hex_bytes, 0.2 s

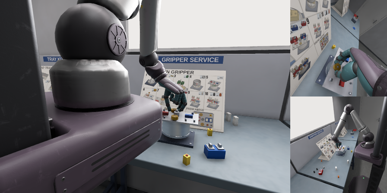R 125 199 625, 0 100 0, 94 0 -35, 20, tips 9 29 124, 26 62 126, 7 66 126, -10 43 56, -22 42 51. Base. Camera 311, 0 23 97, 100 -1 0

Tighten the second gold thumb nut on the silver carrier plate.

800800800800800800B2380B7BC8027FF8557FD7FE8417FD8027F2815800800800800800800
